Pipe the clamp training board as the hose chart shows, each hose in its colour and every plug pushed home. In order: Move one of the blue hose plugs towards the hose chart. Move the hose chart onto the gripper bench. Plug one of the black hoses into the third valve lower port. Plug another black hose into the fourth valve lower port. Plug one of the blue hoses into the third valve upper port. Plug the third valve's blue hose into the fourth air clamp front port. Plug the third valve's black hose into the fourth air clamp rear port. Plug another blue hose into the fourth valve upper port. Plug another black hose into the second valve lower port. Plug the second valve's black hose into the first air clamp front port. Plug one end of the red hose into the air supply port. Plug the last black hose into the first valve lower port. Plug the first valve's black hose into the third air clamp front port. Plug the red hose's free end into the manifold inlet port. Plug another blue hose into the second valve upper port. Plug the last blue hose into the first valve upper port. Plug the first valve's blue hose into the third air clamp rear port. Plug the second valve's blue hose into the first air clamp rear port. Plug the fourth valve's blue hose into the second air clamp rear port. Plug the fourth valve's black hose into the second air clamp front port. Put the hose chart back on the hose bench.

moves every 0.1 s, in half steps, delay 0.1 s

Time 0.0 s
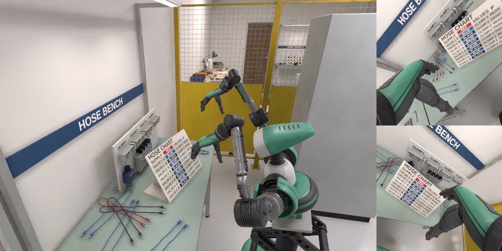C524 R533604527500600500409500542096t515488623i521606624m504606625r487607622l472604602e604620541 L520630448500600499590500456096t515512623i521394624m504394625r487393622l472396602e553649388

hold
Lm500502500
Li498500500m500519499r500511501l500502501
Li496500500m500544485r500542494l502524507
Li495500500m502555462r502563467l506554496
Lm502540457r503550448l507561468
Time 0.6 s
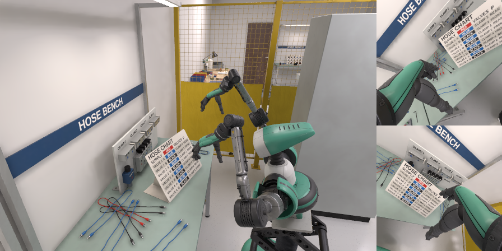C524 R533604527500600500409500542096t515488623i521606624m504606625r487607622l472604602e604620541 L520630448500600499590500456080t515512623i517394624m504440609r488438613l474424609e553649388

Li498500500m502517469l505538455
Ll501511465
Lm500501494l500500486
Lm500500496r500500495l501500495
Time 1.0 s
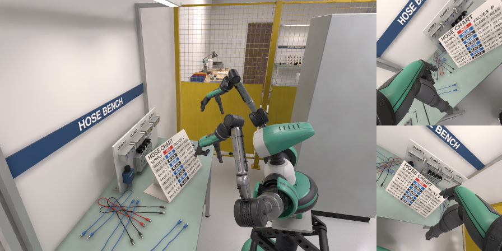C524 R533604527500600500409500542096t515488623i521606624m504606625r487607622l472604602e604620541 L520630448500600499590500456072t515512623i515395624m506456578r490460571l478462564e553649388

Rm500498500 Ll501499497
Ri498500500m500481499r500489501l500498501 Ll500499497
Ri496500500m500456485r500458494l502476507 Ll500499499
Ri495500500m502445462r502437467l506446496
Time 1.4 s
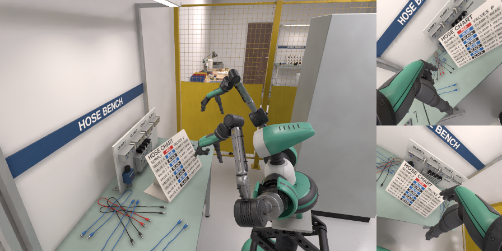C524 R533604527500600500409500542091t515488623i519605624m504583622r487589622l472597606e604620541 L520630448500600499590500456072t515512623i515394624m506456575r490460566l479461560e553649388

Rm502460457r503450448l507439468
Ri498500500m502483469l505462455
Rl501489465
Rm500499494l500500486
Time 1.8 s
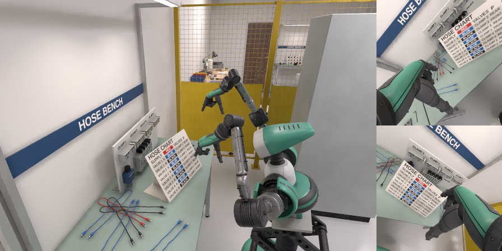C524 R533604527500600500409500542071t515488623i516605624m506544579r490540571l479538566e604620541 L520630448500600499590500456072t515512623i515394624m506456575r490460566l479461560e553649388

Rm500500496r500501495l501500495
R502494499l501501497 L502496499
R504484499r500500498l501500498e506486498 L504486499e504488499
R507472496501500502500r500500499l500501499e509472501 L506472498501500502500e506474498
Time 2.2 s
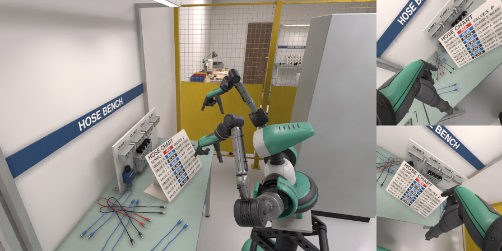C524 R533603527500600500409500542072t515488623i515605624m506544575r490540567l479538560e604619539 L520629448500600499590500456072t515512623i515394624m506456575r490460566l479461560e553648388

R507460496e513458500 L508460498e507462496
R508454498e510454486 L506454498e504458499
R504444499e511450463 L504446499e501452504
R500442500e508454432 L500444500e500450506
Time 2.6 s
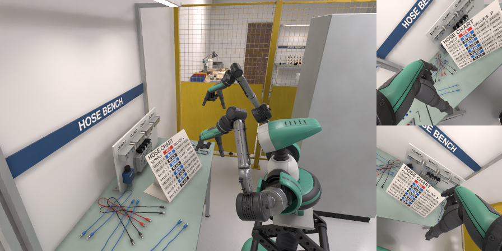C524 R535593526499600500409499542072t515488623i515606624m506544575r490540566l479539560e607610536 L521619448499600499590501456072t515512623i515394624m506456575r490460566l479461560e554639388

R497448499e506456446 L499450498500500500500e501452504
R499450498e507456464 L499452498e503454501
R498452501e508454480 L500454500e504454501
R499452503e508454485 L501454502e504454501
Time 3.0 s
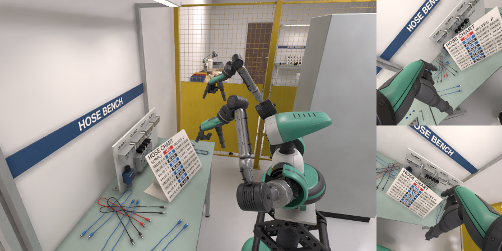C524 R535583526499600500409499542072t515488623i515606624m506544575r490540566l479539560e608601527 L521608447499600499590501456072t515512623i515394624m506456575r490460566l479461560e555629388

R498452501e509454489 L501452502e505454503
R498450501e508452493 L498452501e505452503
R500450500e510452497 L498454501e504454501
R506444498502500499500e513450496 L498454501e505454503
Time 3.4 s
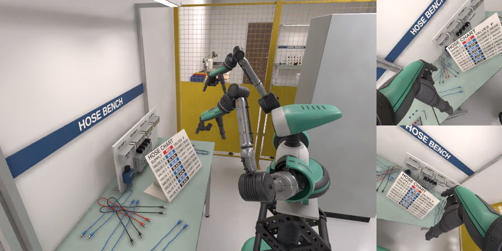C524 R535574526498600500409498542072t515488623i515606624m506544575r490540566l479539560e610591525 L521599447499600499590501456072t515512623i515394624m506456575r490460566l479461560e555619389

R513438494503500501500e517448493 L499454503e505454503
R520430489503500501500e520446489 L501452502e505454503
R522430489503500501500e520444491 L500454500e504454501
R524428488501502502500e520444491 L500454500e505454503
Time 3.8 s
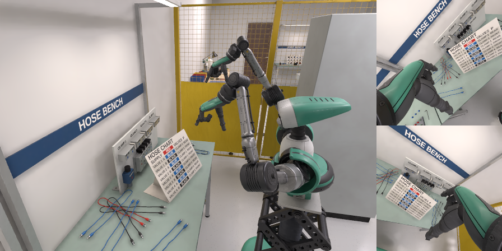C524 R539560524495600502409495542072t515488623i515606624m506544575r490540566l479539560e614579524 L521589448499600499590501456072t515512623i515394624m506456575r490460566l479461560e556610389

R522428489501502502500e520444491 L498454501e503454503
R520430489503500501500e518446490 L496454501e503454503
R516440491503500501500e515448495 L497460503499500498500e504456499
R511454494e513450515 L499470503e504462494
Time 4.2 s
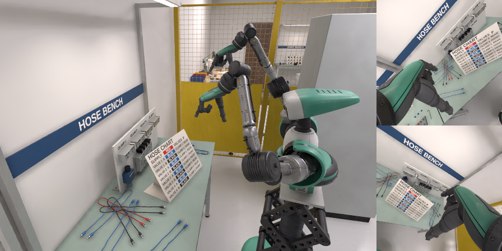C524 R543547522493600504410492542072t515488623i515606624m506544575r490540566l479539560e618568522 L520580448499600499590500456072t515512623i515394624m506456575r490460566l479461560e557600390

R505470496e509466516 L498480501e503476497
R503488501500500500500e504486507 L496492501
R502498499e501500497
Re501504497 L498500501
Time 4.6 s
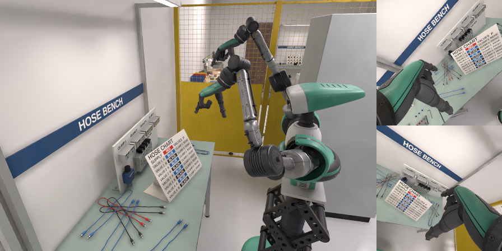C524 R544544522493600504410492542072t515488623i515606624m506544575r490540566l479539560e619563524 L520578448500600499590500456072t515512623i515394624m506456575r490460566l479461560e557598389

hold
hold
E501501
E516510
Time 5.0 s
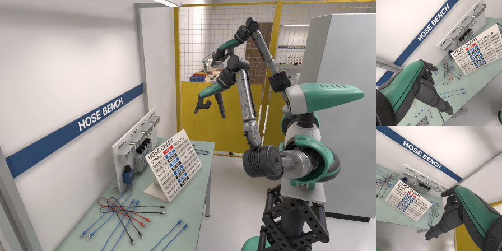C524 R544543522493600504410492542072t515488623i515606624m506544575r490540566l479539560e619564524 L520578448500600499590500456072t515512623i515394624m506456575r490460566l479461560e557598389

R500498500 E544528
Re500500500 E573546
E589556
E581551
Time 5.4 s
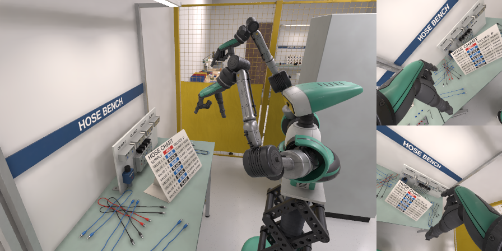C524 R544543522493600504410492542072t515488623i515606624m506544575r490540566l479539560e619563524 L520578448500600499590500456072t515512623i515394624m506456575r490460566l479461560e557597389

E554534
hold
hold
hold
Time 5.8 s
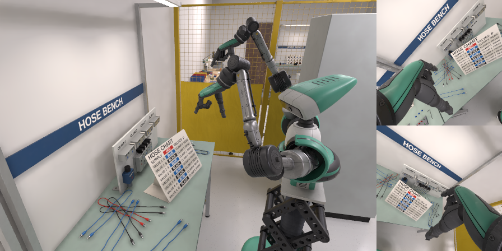C524 R544543522493600504410492542072t515488623i515606624m506544575r490540566l479539560e619563524 L520578448500600499590500456072t515512623i515394624m506456575r490460566l479461560e557597389

hold
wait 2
R514496516t500503501i500497501 Lt500497501i500503501
R527496529498500500500t500509502i500492502 Lt500491502i500508502
R541498545490506503500t500511501i500489501e539484607 Lt500489501i500511501
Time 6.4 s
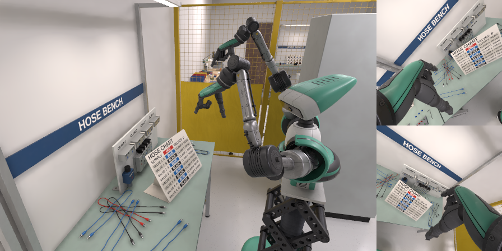C524 R545543523493600504410492542069t515489623i515604624m506544575r490540566l479539560e621562533 L520578448500600499590500456070t515511623i515396624m506456575r490460566l479461560e557597389

R547500547477512504500t500512500i500487499e543492599 Lt500488500i500507500
R551502550463518506500t500509497i500489493 Lt500497500i500504500
R551504546453524509500t500509492i500488486 Lt500497500i500504500
R551508546447528508500t500512484i500489484 Lt500495501i500508501m500500499r500499499l500500499
